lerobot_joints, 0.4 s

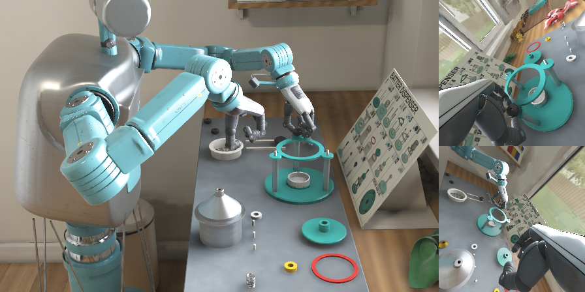R joints 122 78 -79 120 105 -76 5, 450 -291 273, 0 0 -100, 77 64 0, 13, tips 17 27 106, 17 67 108, 6 43 74. L joints 87 28 -64 90 69 -72 9, 599 62 128, 0 1 -100, -67 75 1, 18, tips 17 -24 107, 17 -70 108, 7 -43 70. Torso joints 199. Base. Camera 437 -1473 865, -3 89 -45, 100 2 -3
{"right_j1.pos": 121.5, "right_j2.pos": 78.5, "right_j3.pos": -78.6, "right_j4.pos": 119.6, "right_j5.pos": 105.4, "right_j6.pos": -76.3, "right_j7.pos": 5.3, "right_grip.pos": 14, "right_thumb_x.pos": 17.1, "right_thumb_y.pos": 26.8, "right_thumb_z.pos": 106.3, "right_index_x.pos": 17.2, "right_index_y.pos": 67.0, "right_index_z.pos": 108.1, "right_middle_x.pos": 6.4, "right_middle_y.pos": 43.5, "right_middle_z.pos": 74.2, "left_j1.pos": 86.6, "left_j2.pos": 27.6, "left_j3.pos": -64.2, "left_j4.pos": 90.5, "left_j5.pos": 68.8, "left_j6.pos": -71.5, "left_j7.pos": 8.8, "left_grip.pos": 18, "left_thumb_x.pos": 17.0, "left_thumb_y.pos": -23.9, "left_thumb_z.pos": 106.6, "left_index_x.pos": 17.1, "left_index_y.pos": -69.6, "left_index_z.pos": 108.3, "left_middle_x.pos": 6.6, "left_middle_y.pos": -43.5, "left_middle_z.pos": 70.4, "t1.pos": 199.2, "forward.pos": 0.0, "left.pos": 0.0, "turn_left.pos": 0.0}

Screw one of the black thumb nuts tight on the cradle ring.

{"right_j1.pos": 121.5, "right_j2.pos": 78.5, "right_j3.pos": -78.7, "right_j4.pos": 119.6, "right_j5.pos": 105.3, "right_j6.pos": -76.3, "right_j7.pos": 5.3, "right_grip.pos": 14, "right_thumb_x.pos": 17.0, "right_thumb_y.pos": 27.2, "right_thumb_z.pos": 106.3, "right_index_x.pos": 17.1, "right_index_y.pos": 66.9, "right_index_z.pos": 108.0, "right_middle_x.pos": 6.3, "right_middle_y.pos": 43.5, "right_middle_z.pos": 74.4, "left_j1.pos": 88.3, "left_j2.pos": 20.7, "left_j3.pos": -69.6, "left_j4.pos": 97.7, "left_j5.pos": 42.2, "left_j6.pos": -94.3, "left_j7.pos": 68.2, "left_grip.pos": 13, "left_thumb_x.pos": 16.9, "left_thumb_y.pos": -29.0, "left_thumb_z.pos": 106.4, "left_index_x.pos": 17.2, "left_index_y.pos": -63.7, "left_index_z.pos": 108.3, "left_middle_x.pos": 6.6, "left_middle_y.pos": -43.4, "left_middle_z.pos": 74.7, "t1.pos": 199.7, "forward.pos": 0.0, "left.pos": 0.0, "turn_left.pos": 0.0}
